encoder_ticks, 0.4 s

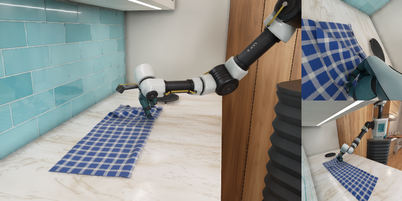R joints 13 37 77 0 -109 88, 327 -578 14, -23 9 -97, -31 -95 -2, 0, tips 16 40 120, 17 54 121, 6 43 71, -10 40 63, -21 39 57. Torso joints 458. Camera 825 321 376, -47 -84 -27, -87 49 0
2199,2467,2922,2050,803,3054,0,16,40,120,17,54,121,6,43,71,-10,40,63,-21,39,57,458

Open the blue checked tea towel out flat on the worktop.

2197,2475,2917,2057,809,3053,0,18,57,114,20,40,115,7,43,66,-10,40,59,-21,40,54,458
